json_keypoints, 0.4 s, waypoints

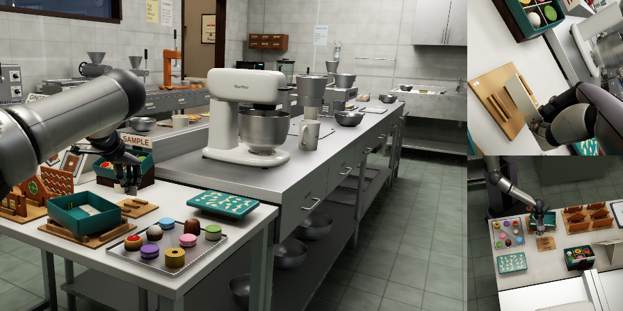R 633 -227 76, -7 -12 -99, 91 -43 -1, 0, tips 14 33 104, 18 44 106, 4 41 104, -10 38 101. Base. Camera -407 -485 441, 97 -2 -25, -1 -100 4
{"arm": {"points": [640.6, -211.8, 194.4, 623.7, -222.3, 75.6, 641.8, -230.8, 75.5], "thumb": [14.1, 33.0, 103.6], "index": [17.6, 44.0, 105.6], "middle": [4.2, 41.0, 104.4], "ring": [-9.9, 37.7, 101.4]}, "base": [0.0, 0.0, 0.000]}

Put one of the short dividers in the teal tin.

{"arm": {"points": [644.9, -218.6, 155.1, 630.1, -230.4, 36.2, 649.0, -237.0, 36.2], "thumb": [13.0, 44.8, 99.0], "index": [16.8, 34.3, 101.6], "middle": [4.2, 38.2, 102.8], "ring": [-9.5, 36.2, 100.7]}, "base": [-0.1, 0.0, 0.000]}
